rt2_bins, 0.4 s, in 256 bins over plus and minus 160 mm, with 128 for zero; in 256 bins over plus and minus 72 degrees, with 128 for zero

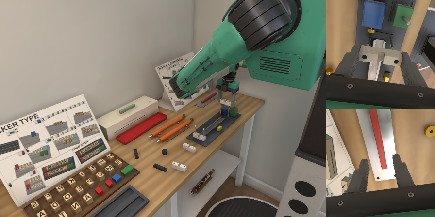R 556 -352 95, 0 -1 -100, -100 1 0, 39. L 353 -214 120, 0 0 -100, -100 0 0, 64. Base. Camera -131 801 694, 60 -63 -49, -74 -67 -5

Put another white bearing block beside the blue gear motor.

0 128 128 128 128 128 128 165 129 130 113 128 128 127 133 128 128 128
